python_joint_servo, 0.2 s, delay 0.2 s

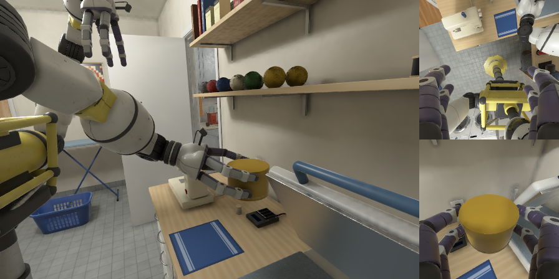R joints 126 11 -129 106 -134 73 31, 906 -110 313, 92 -17 -35, -18 -98 0, 136, tips 29 -82 235, 29 79 234, -29 78 234, -29 -77 234. L joints 164 19 -116 73 -25 115 -38, 434 173 763, 0 0 -100, 0 -100 0, 202, tips 29 117 235, 29 -117 234, -29 -117 234, -29 117 234. Torso joints 582. Camera 713 -764 592, 12 97 -21, 99 -13 -6
right.servo_j([2.202, 0.191, -2.249, 1.848, -2.347, 1.273, 0.538])
right.gripper.move(0.136)
right.move_thumb(0.029, -0.082, 0.235)
right.move_index(0.029, 0.079, 0.234)
right.move_middle(-0.029, 0.078, 0.234)
right.move_ring(-0.029, -0.077, 0.234)
left.servo_j([2.866, 0.331, -2.022, 1.268, -0.433, 2.010, -0.658])
left.gripper.move(0.202)
left.move_thumb(0.029, 0.117, 0.235)
left.move_index(0.029, -0.117, 0.234)
left.move_middle(-0.029, -0.117, 0.234)
left.move_ring(-0.029, 0.117, 0.234)
torso.move(0.582)

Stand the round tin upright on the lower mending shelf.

right.servo_j([2.323, 0.223, -2.184, 1.818, -2.207, 1.247, 0.394])
right.gripper.move(0.121)
right.move_thumb(0.029, -0.071, 0.235)
right.move_index(0.029, 0.063, 0.234)
right.move_middle(-0.029, 0.062, 0.234)
right.move_ring(-0.029, -0.061, 0.234)
left.servo_j([2.867, 0.330, -2.022, 1.267, -0.434, 2.012, -0.658])
